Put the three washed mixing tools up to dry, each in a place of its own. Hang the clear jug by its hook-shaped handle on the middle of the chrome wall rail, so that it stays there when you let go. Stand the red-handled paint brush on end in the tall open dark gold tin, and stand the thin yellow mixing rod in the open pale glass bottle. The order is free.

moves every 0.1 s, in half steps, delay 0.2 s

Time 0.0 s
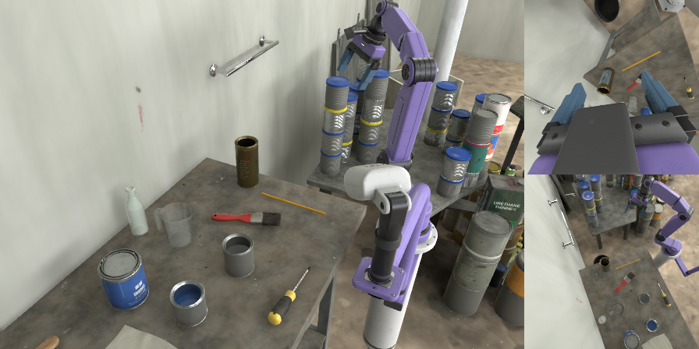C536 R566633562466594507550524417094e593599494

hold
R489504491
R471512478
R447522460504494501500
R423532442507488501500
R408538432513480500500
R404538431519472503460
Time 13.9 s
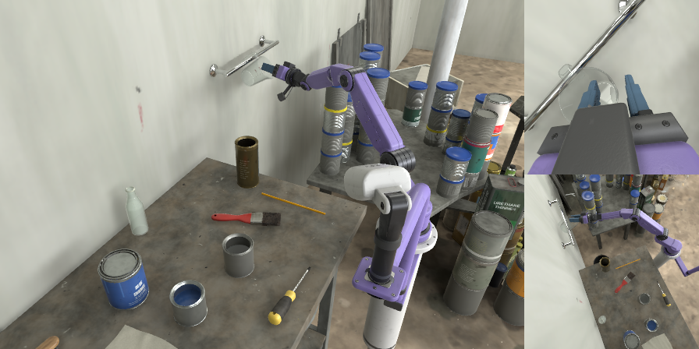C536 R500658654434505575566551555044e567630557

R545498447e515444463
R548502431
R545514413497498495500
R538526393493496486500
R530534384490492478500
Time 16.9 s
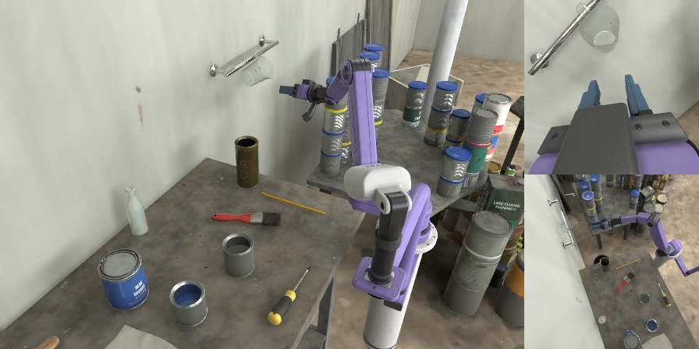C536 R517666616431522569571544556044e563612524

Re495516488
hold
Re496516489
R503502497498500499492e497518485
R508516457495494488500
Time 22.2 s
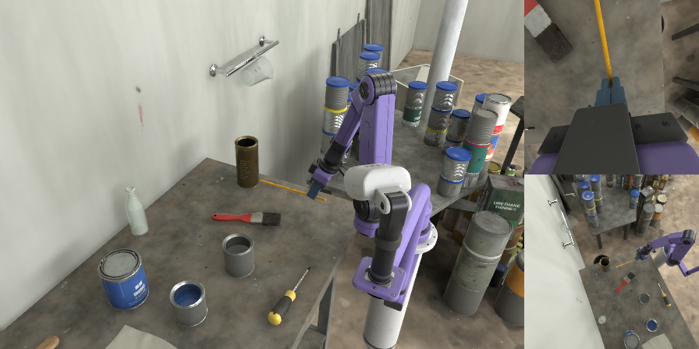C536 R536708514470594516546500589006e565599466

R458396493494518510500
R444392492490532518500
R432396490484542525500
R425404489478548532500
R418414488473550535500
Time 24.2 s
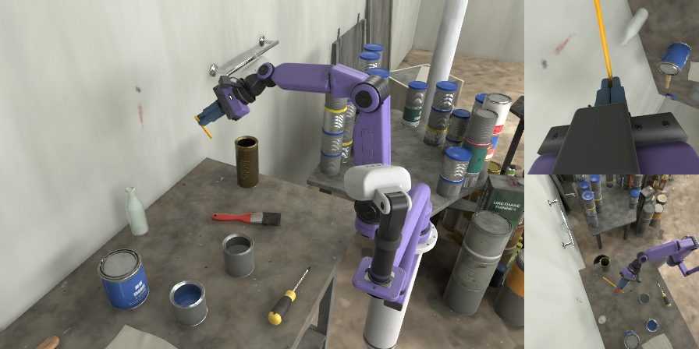C536 R448634499415552494539555426006e554601466

R477494499485506505500
hold
hold
hold
R484498497490502502500
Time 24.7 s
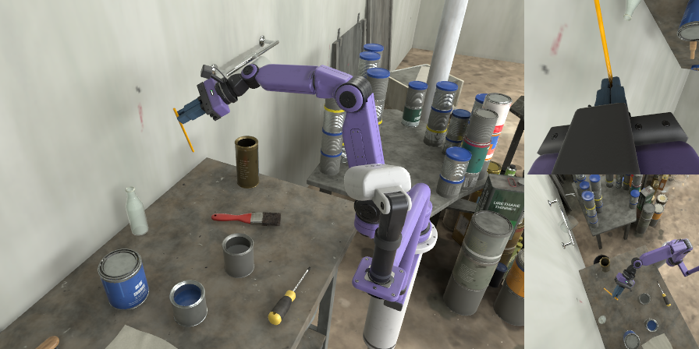C536 R442632498413548492533546417006e550602468

R462492492476506503500
R437488488459510508500
R414484484448512508500
R395486482448510508500
R386492480455508507500
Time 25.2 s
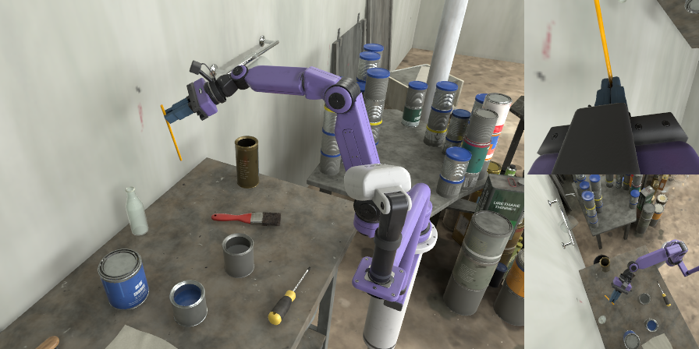C536 R429630496410541485526522406006e540605473

R391502481472504505500
R404512484486502504500
R434526488
R465538494
R487540500
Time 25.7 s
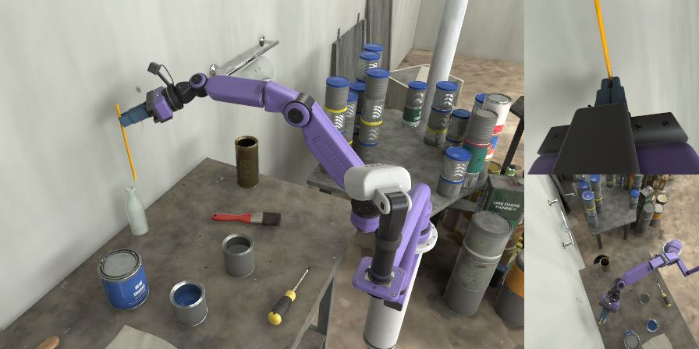C536 R403632491408534480522500402006e519619480

R497542500
R500550500e496512492
R500562500e495518490
R500578500
R500590500
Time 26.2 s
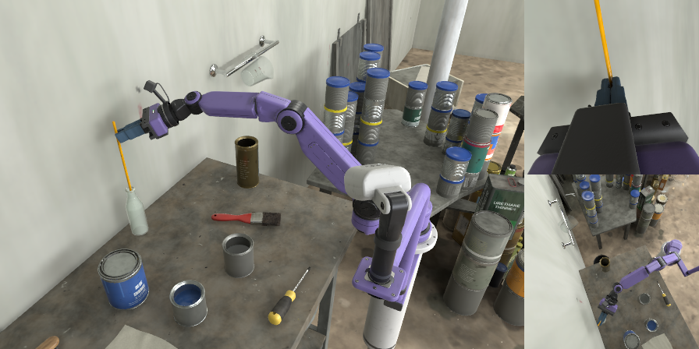C536 R401646491408534480522500402006e517623478

R500596500
R500594500e485528503
R502584501e484522507
R502570501e486522507
R501550498e489518504
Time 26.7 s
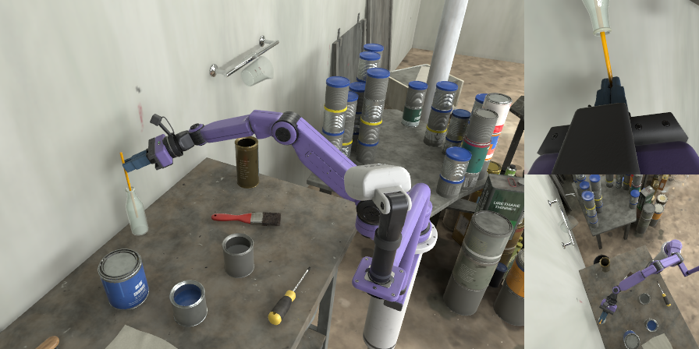C536 R401670491408533480521500402006e513630478

R501532498e492510504
R500514500
hold
R500500500
hold
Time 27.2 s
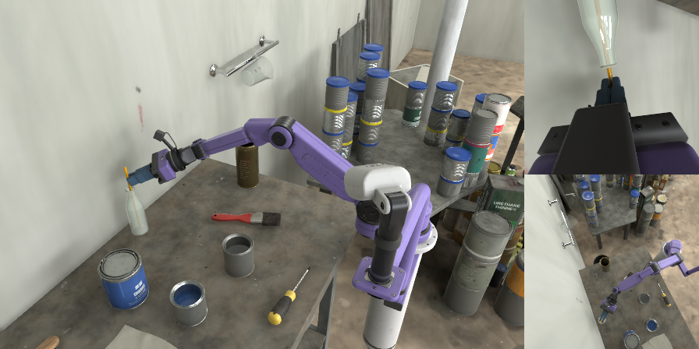C536 R401678491408534480521500402006e511633479

R500500500500500500530
hold
hold
hold
hold
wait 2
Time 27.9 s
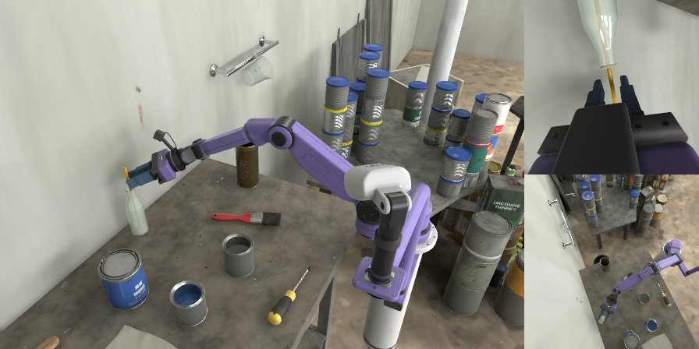C536 R401678491408534480521500402036e511633479

hold
R520488504
R540476508e530458502
R559478514500500494500
R568490516500502484500
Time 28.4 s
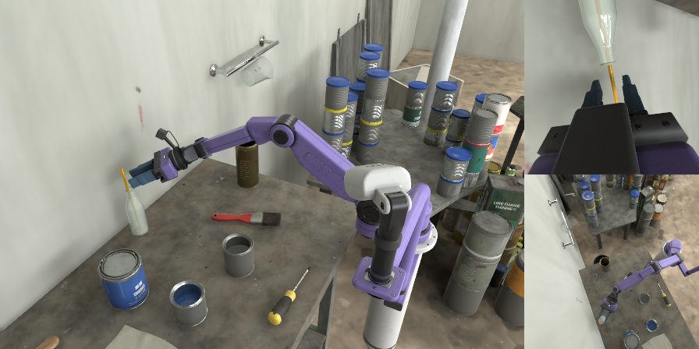C536 R406676492408534480521500402036e515628479

R565510516502504470500
R561528512502504457500
R556536514503506453514e519460518
R549534513505506457500e512472520
R544532513502506460500
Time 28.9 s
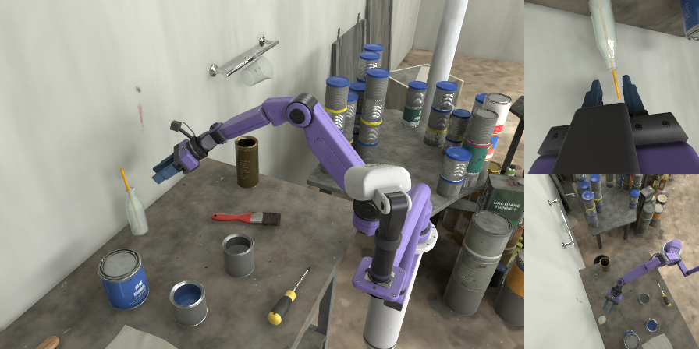C536 R423679495421559484517496402036e523615481

R542532509502506460500
R551538511505506451500
R559546514504508443500
R565552516503510437500
R571556515504510433500
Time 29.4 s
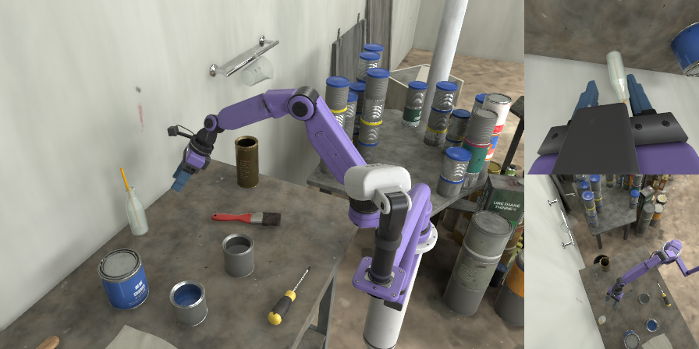C536 R436689499453588490509494401050e522615482

R572556517507510430500
R569556514507510430500
R565558513506508434500
R561558512505508441500
R546552508502506457500
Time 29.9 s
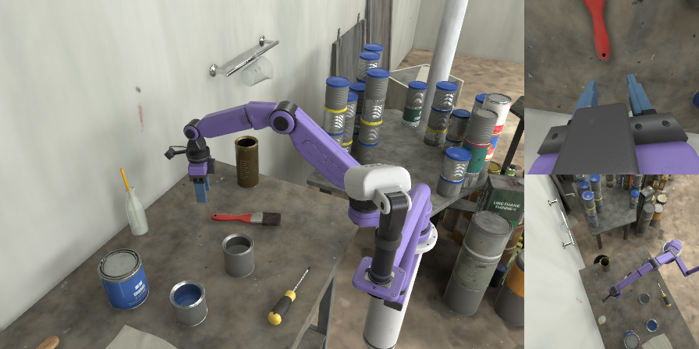C536 R455704503514599497497498400050e509629485

R529544503501502477500
R513528500
R504512501
R500502500500500500500
hold
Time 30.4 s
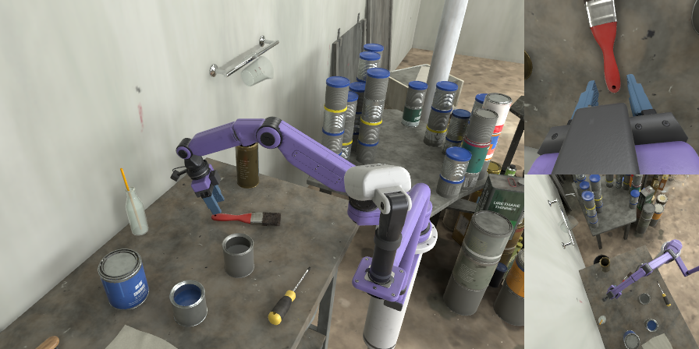C536 R462714504534594498494500400050e504637487

hold
R502508501
R504522501
R506534500
R510540498
R508538499
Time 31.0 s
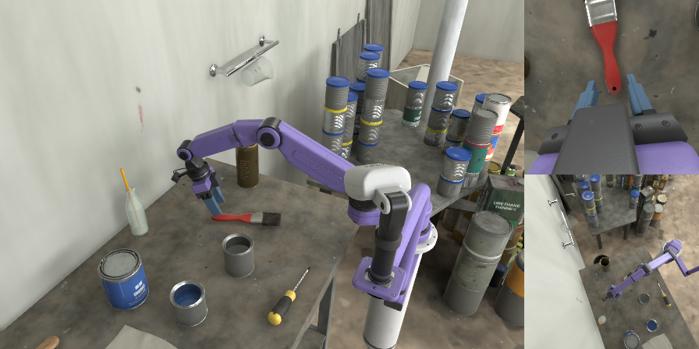C536 R463717504534594498494500400050e503638487

R507532498
R504520498
hold
hold
R500500500500500500460
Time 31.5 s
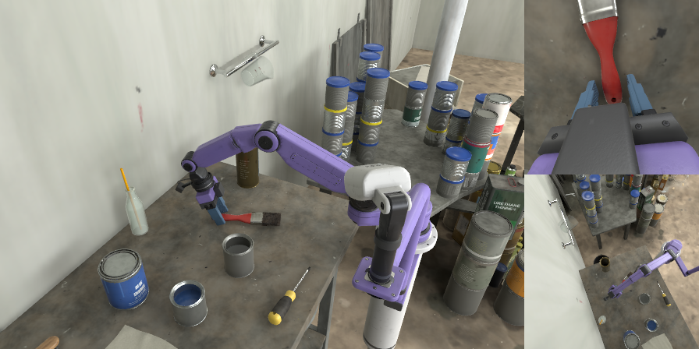C536 R465725504534594498494500400050e502640488

R500500500500500500460
R500500500500500500460
hold
R500500500500500500465
hold
hold
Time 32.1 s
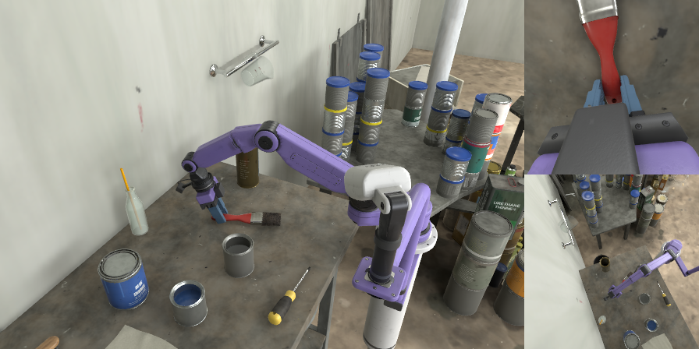C536 R465725504534594498494500400030e502640488

hold
R500490500
R500478500
R500460500
R500440500
R500418503
R500402506500500503500
R502392510500500516500
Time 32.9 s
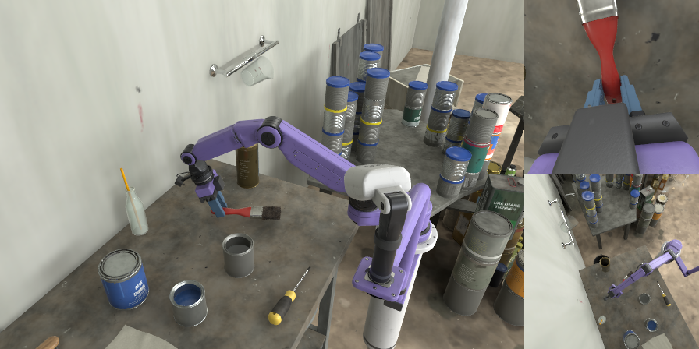C536 R465714504534594498494500400030e506634487

R501388514501500530500
R499390520502500547500
R498390524503500558500
R501390533504500561500
R503392537504500561500
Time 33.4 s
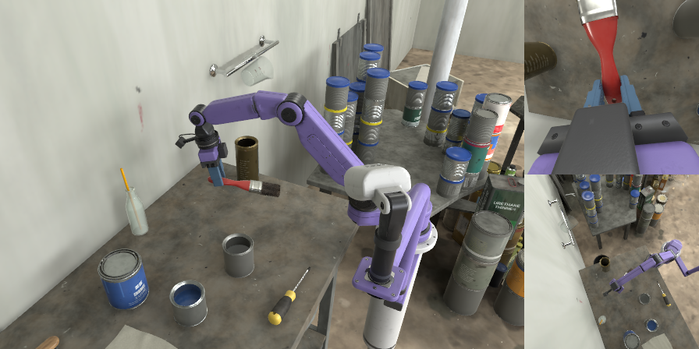C536 R464685508505600499494500400030e526612484

R508392543504502561500
R513394550504502561500
R516398558502500562500e583476486
R519402564504500561500
R524414565505500556500
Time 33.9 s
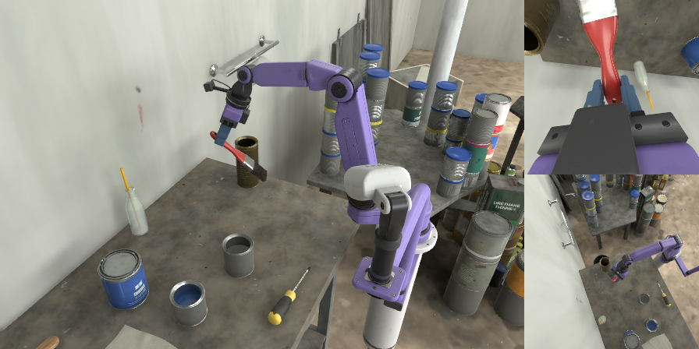C536 R466655519449586503494499400030e554600480

R523430559503500549500
R516452545501500535500
R511472530502500523500
R504488514
R502496504500500503500
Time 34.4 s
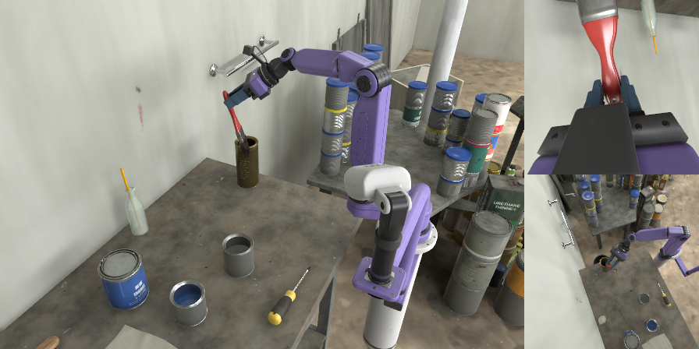C536 R472636534417555505494499400030e564599481

hold
hold
R507488516501500511500
R517476538502500523500
R534474565501500527500
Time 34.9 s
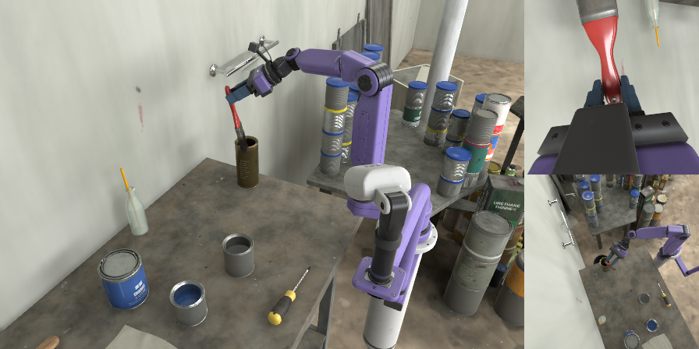C536 R473634537413550505494499400030e564599482

R542480580502500525500
R535504567503500515500
R522530542
R510542519
R505544507
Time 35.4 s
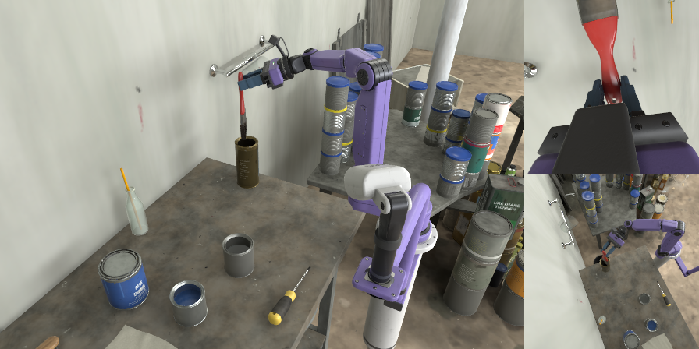C536 R481632553406534505494500400030e565599492

R500552500
R498566499500500500500
R498580499
R500592500
R502598501
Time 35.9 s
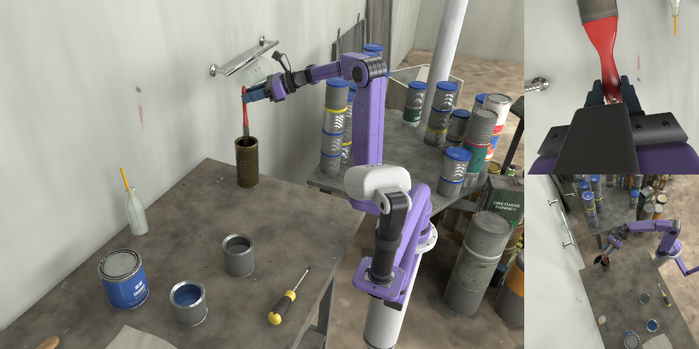C536 R482647554406534506494500400030e562600497

R500598500
R500588497
R501574498
R502554501
R500534500
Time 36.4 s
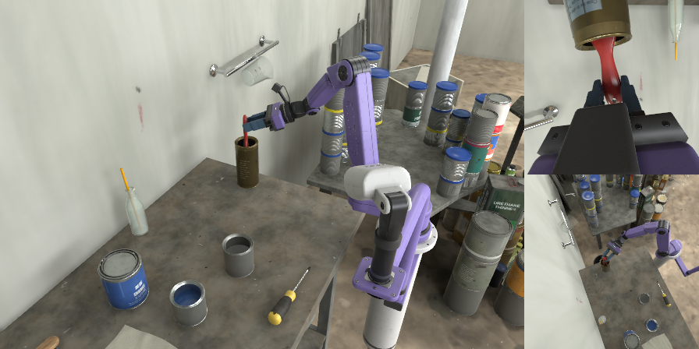C536 R482673554406534506494499400030e555605510

R500516500
hold
hold
R500502500500500500520
hold
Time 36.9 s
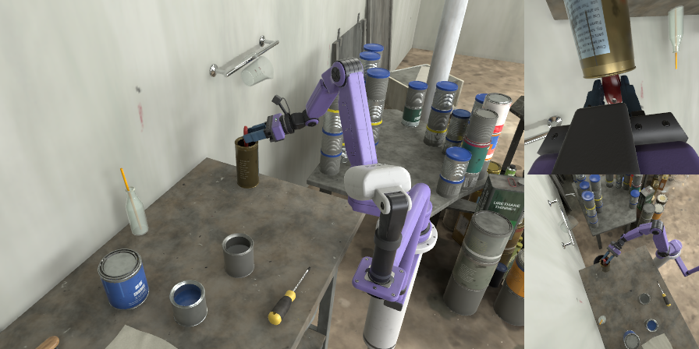C536 R482679554406534506494499400030e553607513

hold
hold
hold
hold
R517486499
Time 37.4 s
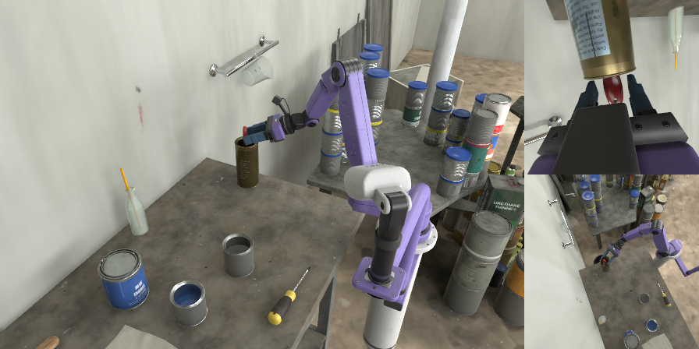C536 R482679554406534506494499400050e553607513

R537468497
R562446498
R580432495
R583430495
R575436495
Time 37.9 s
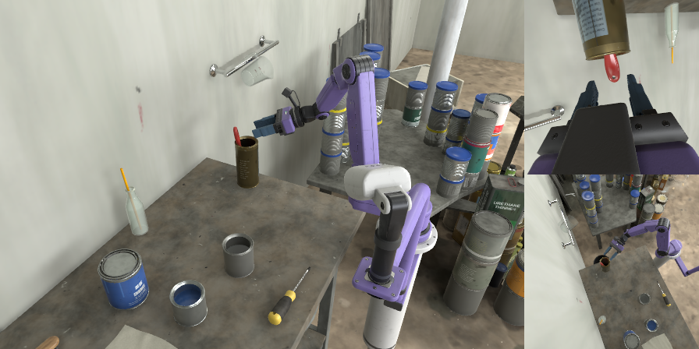C536 R497666553406534506493500400050e563601505

R554452496
R533470499
R514486499
hold
R500500500
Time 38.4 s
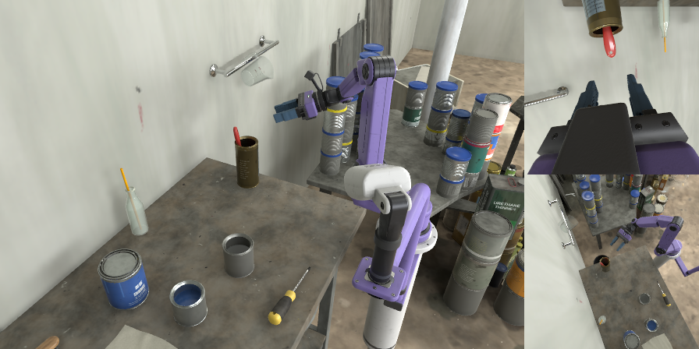C536 R507657553406534506494500400050e570599495

hold
hold
hold
hold
hold
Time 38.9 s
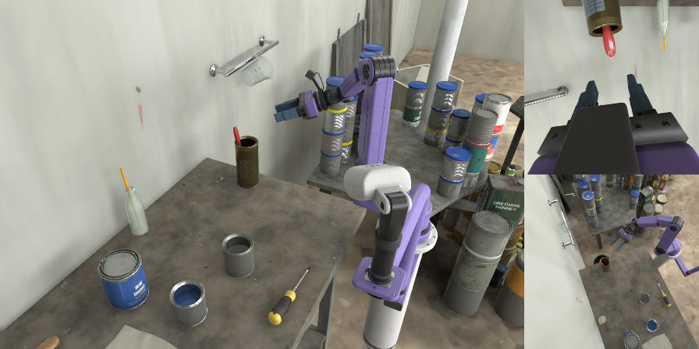C536 R507657553406534506494499400050e570599495

hold
hold
hold
hold
hold
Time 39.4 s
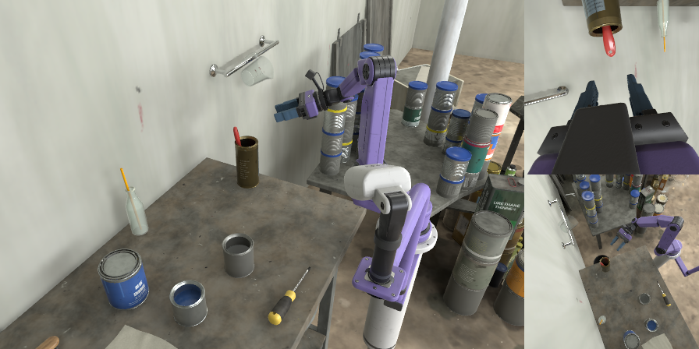C536 R507657553406534506494499400050e570599495

done
